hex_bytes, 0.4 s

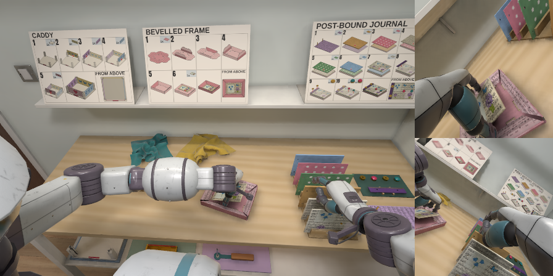R 339 656 425, 1 93 37, 5 -37 93, 0, tips 44 95 117, 40 136 149, 7 50 80. L 53 815 604, -15 99 7, -40 0 -92, 64, tips 22 -2 154, 21 -117 155, 9 -56 78. Base. Camera 1653, -3 65 76, 100 5 0

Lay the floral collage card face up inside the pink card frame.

800800800800800800FFF8008008008008008008008008007AC80E6A88008008006ED80083A7FE7FE7CB7FD800807814800800800
